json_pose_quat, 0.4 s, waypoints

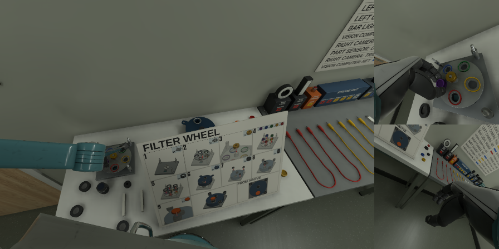R 142 -466 86, 0 0 -100, 100 0 0, 44, tips 15 17 124, 24 76 126, 7 77 125. L 340 369 39, 0 1 -100, -54 -84 0, 25, tips 16 -28 124, 24 -68 125, 7 -67 125. Base. Head 10 52. Camera 122 14 618, 60 11 -79, 18 -98 0
{"right": {"position": [0.142, -0.466, 0.086], "rotation": [0.001, 0.707, 0.707, 0.001], "gripper": 0.044, "thumb": [0.015, 0.017, 0.124], "index": [0.024, 0.076, 0.126], "middle": [0.007, 0.077, 0.125]}, "left": {"position": [0.340, 0.369, 0.039], "rotation": [0.003, -0.959, 0.282, 0.003], "gripper": 0.025, "thumb": [0.016, -0.028, 0.124], "index": [0.024, -0.068, 0.125], "middle": [0.007, -0.067, 0.125]}, "base": [0.000, 0.000, 0.000], "head": [0.181, 0.909]}

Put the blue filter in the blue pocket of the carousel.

{"right": {"thumb": [0.015, 0.018, 0.124]}, "left": {"position": [0.340, 0.368, 0.039], "gripper": 0.034, "thumb": [0.015, -0.023, 0.124], "index": [0.024, -0.071, 0.125], "middle": [0.007, -0.071, 0.126]}}
